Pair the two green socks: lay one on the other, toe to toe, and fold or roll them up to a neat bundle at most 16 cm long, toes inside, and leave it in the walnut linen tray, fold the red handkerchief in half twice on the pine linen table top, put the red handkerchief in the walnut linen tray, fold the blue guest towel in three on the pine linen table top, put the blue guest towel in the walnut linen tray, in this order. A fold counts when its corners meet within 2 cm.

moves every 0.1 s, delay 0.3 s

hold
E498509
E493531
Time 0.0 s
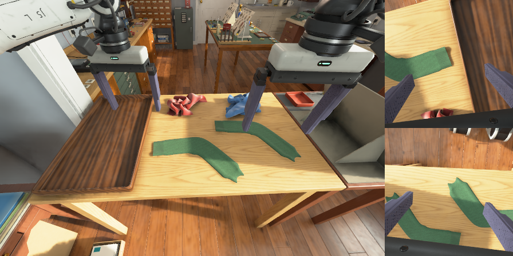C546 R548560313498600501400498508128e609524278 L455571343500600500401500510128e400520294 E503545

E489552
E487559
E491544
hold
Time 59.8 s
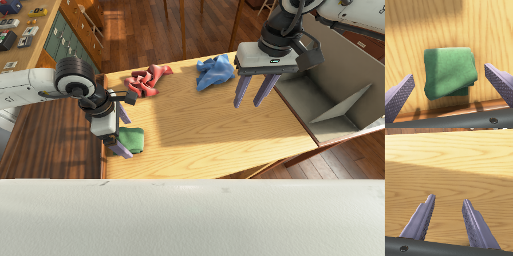C560 R539585323498600500400498494049e607528289 L443618308500600500519500402122e375543274 E500560

L499513498
L499508499
L500504500500500500503
L500504500500500500490
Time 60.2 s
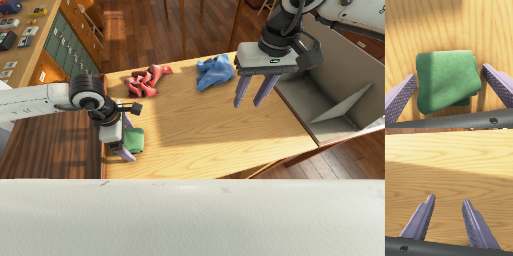C560 R539585323498600500400498494049e607528289 L443626307499600500517500401120e376547274 E500560

hold
hold
hold
hold
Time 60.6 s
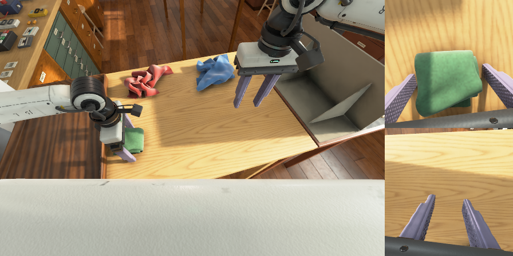C560 R539585324498600500400498494049e607528289 L443627307500600500517500401123e376547274 E500560

hold
L500504499500500500492
hold
hold
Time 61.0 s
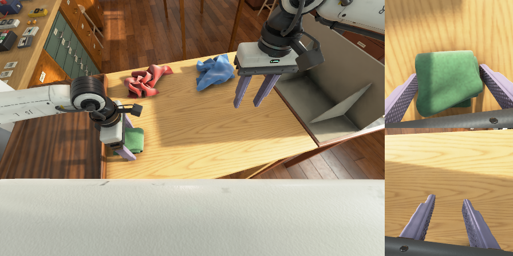C560 R539585323498600500400498494049e606528289 L443627307500600500517500401110e376547274 E500560

hold
L500504499500500500492
hold
hold
hold
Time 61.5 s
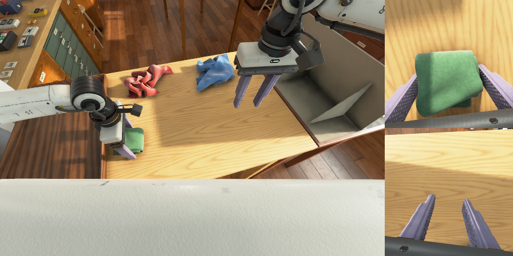C560 R539585323498600500400498494049e606528289 L443627307500600500517500401094e376547274 E500560

L499504499500500500490
L499504499500500500490
hold
hold
L499504500500500500493
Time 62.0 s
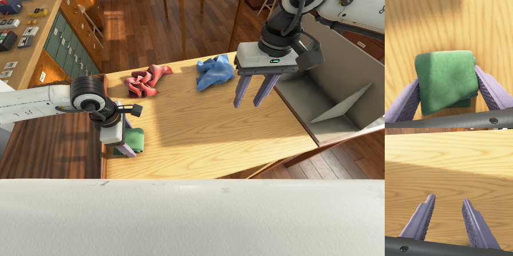C560 R539585323498600500400498494049e606528289 L443627307500600500517500401083e376547274 E500560

hold
hold
hold
L499504499500500500492
hold
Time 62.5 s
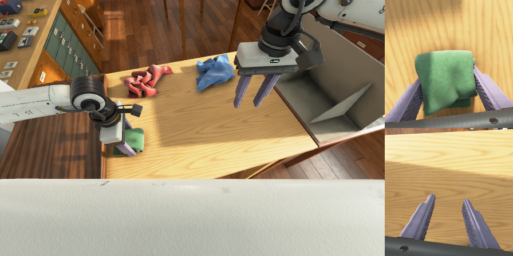C560 R539585323498600500400498494049e606528289 L443627307500600500516500401076e376547274 E500560

hold
hold
L500504500500500500492
hold
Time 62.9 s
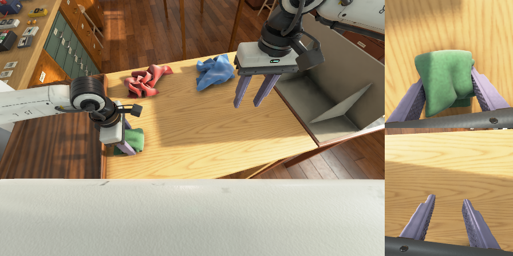C560 R539585323498600500400498494049e606528289 L443627307500600500516500401068e376547273 E500560

hold
hold
L500504499500500500490
L500504499500500500490
hold
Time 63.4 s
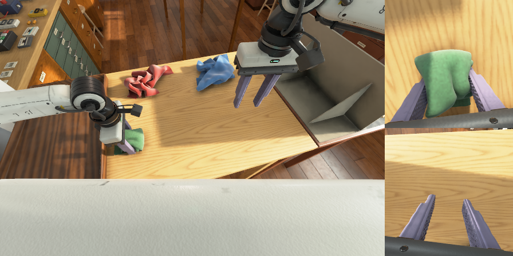C560 R539585323498600500400498494049e607528289 L443627307500600500516500401060e376547274 E500560

hold
hold
hold
L500504500500500500505
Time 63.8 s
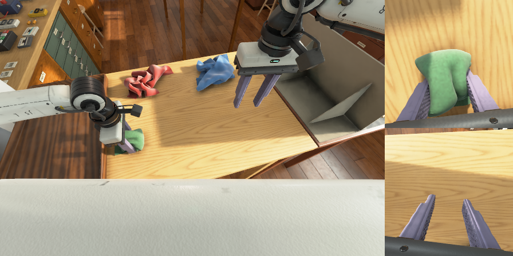C560 R539585323498600500400498494049e607528289 L443627307500600500516500401050e376547274 E500560

hold
L500504500500500500496
hold
hold
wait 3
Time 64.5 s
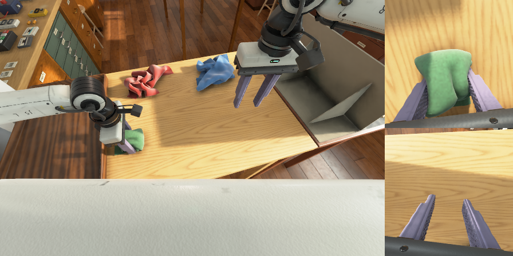C560 R539585323498600500400498494049e606528289 L443627307500600500516500401056e376547274 E500560

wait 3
L499499500
L499494499
L499488500
L500486501
L500487501
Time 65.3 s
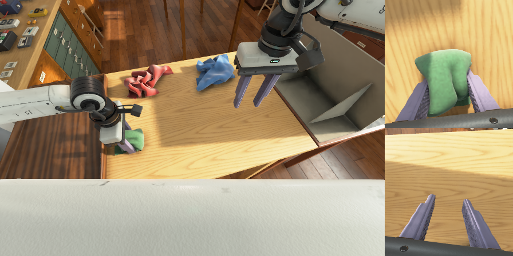C560 R539585323498600500400498494049e607528289 L443627307500600500516500401052e376547273 E500560

L500488500
L500488500
L500488500
L500493500
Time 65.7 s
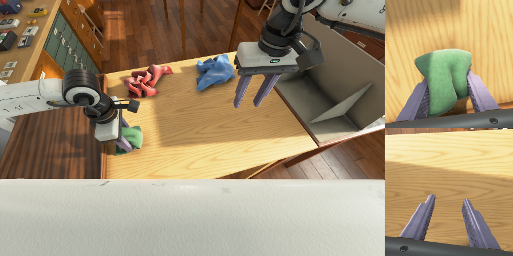C560 R539585323498600500400498494049e607528289 L442621307500600500516500401052e375545273 E500560

hold
hold
L500500500
hold
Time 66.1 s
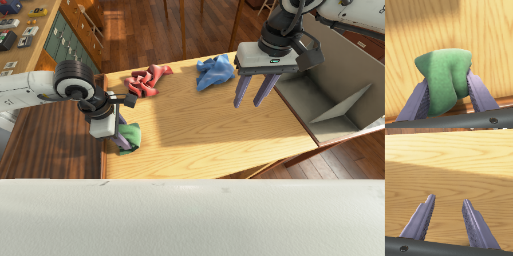C560 R539585323498600500400498494049e607528289 L442617307500600500516500401052e375544273 E500560

L500499500500500500497
L499493501500500500496
L499486501500500500508
L499480501
L498476500
L497474501
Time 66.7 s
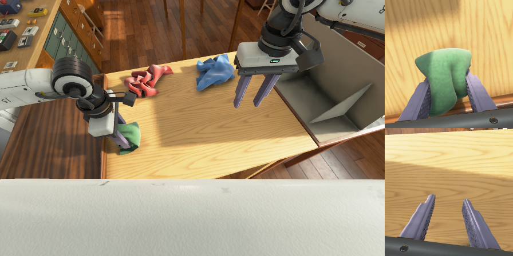C560 R539585323498600500400498494049e607528289 L442615307500600500516500401048e375543273 E500560

L497473502500500500497
L497475502
L497477502
L496482502
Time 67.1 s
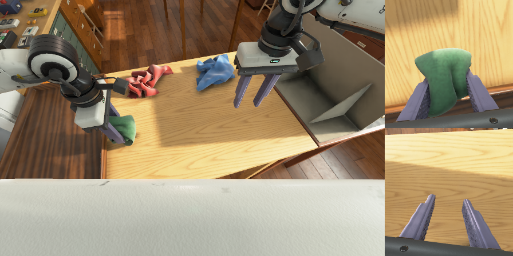C560 R539585323498600500400498494049e607528289 L441604307500600500516500401050e374540272 E500560

L494487502
L492491503500500501500
L489494504501499502500
L485496506502499502500
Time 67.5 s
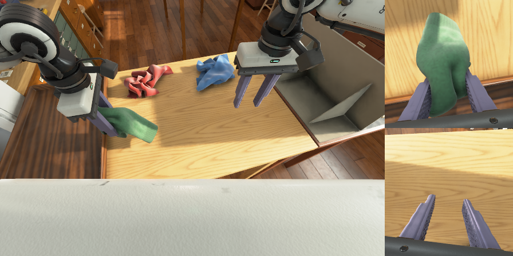C560 R539585323498600500400498494049e607528289 L440595308500600500516500401047e373536272 E500560

L482496509502500502500
L477497511
L473497512502499501500
L470497513502499502500
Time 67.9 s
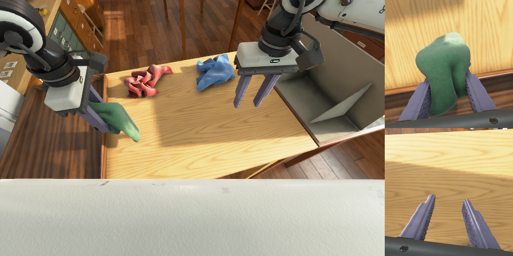C560 R539585323498600500400498494049e607528289 L434593310498600502517503402047e372535269 E500560

L468496515502500502500
L466496516502500502500
L464497517502499502500
L463497518502499502500
